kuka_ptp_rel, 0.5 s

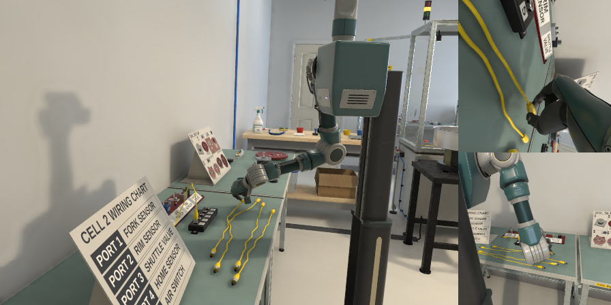R joints -18 16 -11 98 -45 -78 38, 314 -353 37, -33 -63 -70, 89 -45 -1, 1, tips 15 37 123, 16 61 124, 6 45 62, -10 42 56, -22 42 51. Torso joints 915. Base. Camera 459 1193 535, -5 -98 -18, -100 4 3

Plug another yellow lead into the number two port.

PTP_REL {A1 -0.15, A2 -0.08, A3 0.12, A4 1.08, A5 0.19, A6 -0.29, A7 -0.36}
GRIP(0.0)
